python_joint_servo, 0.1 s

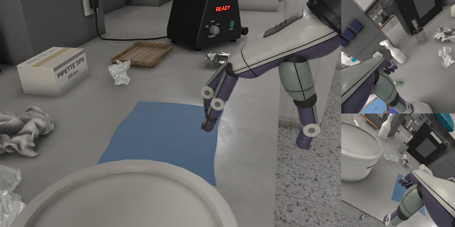R joints 23 138 -46 139 76 -14 49, 326 -409 138, 0 0 -100, 100 -5 0, 93, tips 15 -6 122, 21 101 120, 4 102 123, -12 102 120, -28 100 99. L joints 96 8 -74 88 56 -98 73, 566 -94 226, 0 0 -100, -100 0 0, 93, tips 15 10 122, 21 -103 119, 4 -105 123, -13 -106 119, -28 -102 98. Torso joints 404. Camera 320 -94 326, 28 -83 -48, -95 -31 -2
right.servo_j([0.396, 2.409, -0.802, 2.424, 1.319, -0.252, 0.854])
right.gripper.move(0.093)
right.move_thumb(0.015, -0.006, 0.122)
right.move_index(0.021, 0.101, 0.120)
right.move_middle(0.004, 0.102, 0.123)
right.move_ring(-0.012, 0.102, 0.120)
right.move_little(-0.028, 0.100, 0.099)
left.servo_j([1.683, 0.139, -1.292, 1.530, 0.973, -1.703, 1.267])
left.gripper.move(0.093)
left.move_thumb(0.015, 0.010, 0.122)
left.move_index(0.021, -0.103, 0.119)
left.move_middle(0.004, -0.105, 0.123)
left.move_ring(-0.013, -0.106, 0.119)
left.move_little(-0.028, -0.102, 0.098)
torso.move(0.404)

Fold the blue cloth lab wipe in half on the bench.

right.servo_j([0.469, 2.297, -0.806, 2.401, 1.163, -0.429, 1.051])
right.gripper.move(0.075)
right.move_thumb(0.015, 0.005, 0.122)
right.move_index(0.021, 0.091, 0.123)
right.move_middle(0.004, 0.091, 0.123)
right.move_ring(-0.012, 0.091, 0.120)
right.move_little(-0.028, 0.094, 0.103)
left.servo_j([1.683, 0.141, -1.290, 1.532, 0.974, -1.705, 1.266])
